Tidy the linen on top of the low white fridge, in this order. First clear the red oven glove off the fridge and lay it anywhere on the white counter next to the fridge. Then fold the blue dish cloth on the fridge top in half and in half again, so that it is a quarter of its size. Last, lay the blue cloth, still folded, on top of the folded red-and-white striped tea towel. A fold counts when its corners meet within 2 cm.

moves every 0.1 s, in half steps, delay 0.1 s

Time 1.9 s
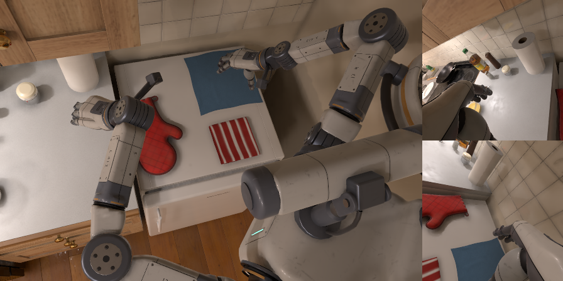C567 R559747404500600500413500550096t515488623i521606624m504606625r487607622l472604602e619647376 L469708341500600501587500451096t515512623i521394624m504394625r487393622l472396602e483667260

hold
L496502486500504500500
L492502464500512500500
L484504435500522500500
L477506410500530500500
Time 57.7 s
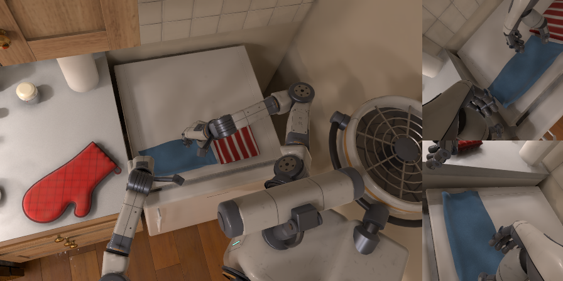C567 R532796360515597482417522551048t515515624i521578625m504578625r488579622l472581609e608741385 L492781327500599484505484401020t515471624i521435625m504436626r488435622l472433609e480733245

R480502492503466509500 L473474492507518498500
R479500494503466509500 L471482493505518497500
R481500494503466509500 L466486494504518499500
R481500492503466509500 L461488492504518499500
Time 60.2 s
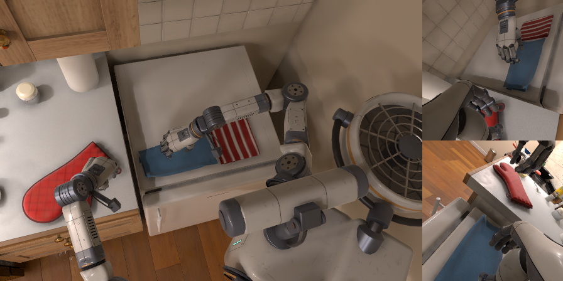C567 R517797356499600500405499470048t515515624i521578625m504578625r488579622l472581609e603741385 L465771323500600499461500408020t515471624i521435625m504436626r488435622l472433609e480731242

Re497478497 Le503482497
Re495476496 Le503480497
R500500500e495478496 Le502482499
Re495480496 Le502482499
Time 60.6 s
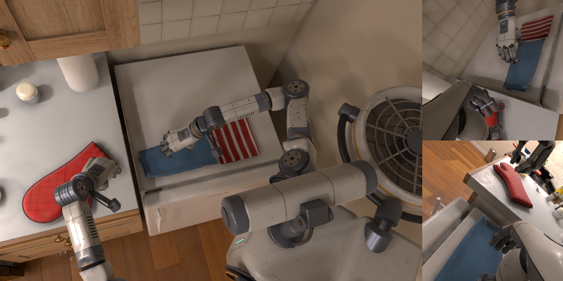C567 R517797356500600500405500470048t515515624i521578625m504578625r488579622l472581609e603736384 L465771323500600499461500408020t515471624i521435625m504436626r488435622l472433609e480727242

Re495480496 Le502482499
R500500500e495480494 Le504484499
Re495478494 L500498500e504480499
Re495482496 Le502482499
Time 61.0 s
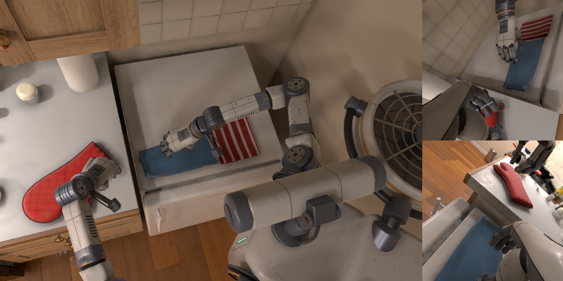C567 R517797356500600500405500470048t515515624i521578625m504578625r488579622l472581609e602731384 L465771323500600499461499408020t515471624i521435625m504436626r488435622l472433609e481723242

Re497488497 Le502490499
hold
R500498500
hold
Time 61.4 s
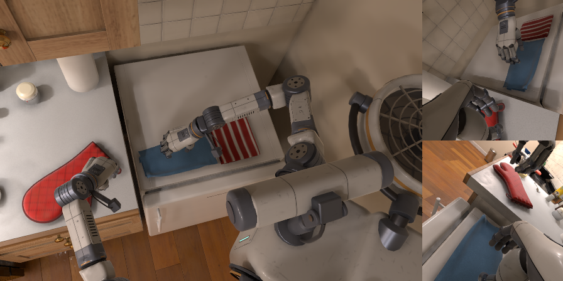C567 R517797356499600500405500470048t515515624i521578625m504578625r488579622l472581609e601728383 L465771323500600499461500408020t515471624i521435625m504436626r488435622l472433609e481721243

L500498500
hold
Rt500503500i500498500m500498500r500497500l501497500 Lt500503500i500497500m500497499r500497500l500497500
R504500501498506499500t500505500i500495500m500495500r500495500l501495500 L506500502500496500500t500506500i500494500m500494499r500494500l500494500
R508500500498514499500t500505500r500495500l500495500 L513500506502490501500m500494500
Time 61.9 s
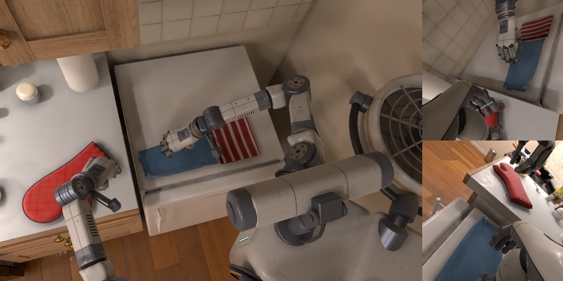C567 R517797356499600500405499470047t515516624i521578625m504578625r488578622l472580609e601728383 L465771323500600499461500408021t515471624i521435625m504435625r488435622l472432609e481721243

R517500499500522500500t500504500i500495500m500495500r500495500l500495500 L524502511502484501500
R523500499502530501500t500503500i500496500m500496500r500496500 L533502516502480501500
R525500499499536502500t500501500i500499500m499500500 L537502517502478501500
R525500499499538502500t500505500i500497500m500499500 L538502518502476501500
